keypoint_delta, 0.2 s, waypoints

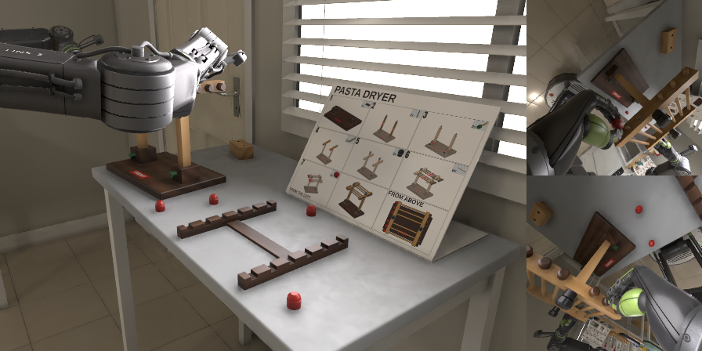R -226 149 989, -67 0 74, 0 100 0, 0, tips 15 46 123, 23 51 126, 5 49 124, -10 43 56, -22 42 51. L -456 146 1243, 66 3 -75, -11 -98 -14, 13, tips 14 -32 124, 23 -60 125, 5 -60 125, -10 -43 56, -22 -41 51. Base. Camera 401, 0 33 95, 100 0 0

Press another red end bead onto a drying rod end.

R500500499500500501500500501t502515493i498490496m501493496r500499501l500500500 L502500499501512501498487497t502483494i499508497m501509496r500500500l500500500 B500500500
